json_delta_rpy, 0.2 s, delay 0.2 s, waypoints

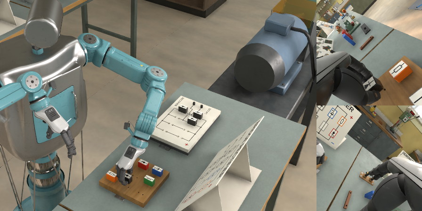R 402 -181 304, 0 0 -100, 100 0 0, 96, tips 15 -12 123, 21 106 124, 4 106 125. L 500 23 68, 0 0 -100, -18 98 0, 16, tips 15 -32 124, 21 -62 126, 4 -63 125. Base. Camera 1324 -830 1297, -50 62 -60, 75 66 5

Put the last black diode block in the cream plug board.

{"right": {"position": {"x": -0.2, "y": 1.2, "z": 0.4}}, "left": {"position": {"x": -1.1, "y": 4.3, "z": 22.0}, "rotation": {"roll": 0.0, "pitch": 0.1, "yaw": 0.0}, "grip": 0.02, "thumb": {"thumb_x": 1.2, "thumb_y": -15.9, "thumb_z": -5.3}, "index": {"index_x": -0.7, "index_y": 12.1, "index_z": -3.9}, "middle": {"middle_x": -0.1, "middle_y": 6.4, "middle_z": -2.3}}, "base": {"forward": -0.3, "left": -0.6, "turn_left": 0.0}}
